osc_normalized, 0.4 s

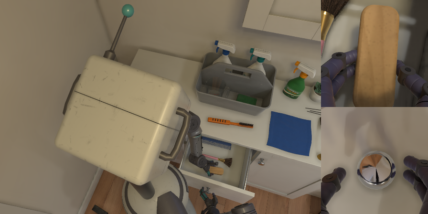R 232 -56 662, 30 75 -59, -62 62 47, 54, tips 0 -33 96, 8 32 96, -8 33 97. L 316 33 633, 42 -30 -86, -58 -81 0, 29, tips 0 22 95, 8 -19 96, -8 -19 97. Camera 15 -192 1973, 15 45 -88, 90 -44 -7

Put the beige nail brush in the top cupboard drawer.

[0.000, 0.000, 0.000, 0.000, 0.000, 0.000, -0.31, 0.000, 0.000, 0.000, 0.000, 0.000, 0.000, 0.000, 0.000, 0.000, -0.005, -0.004, -0.174, 0.000, 0.000, 0.000, 0.64, 0.000, 0.000, 0.000, 0.000, 0.000, 0.000, 0.000, 0.000, 0.000]
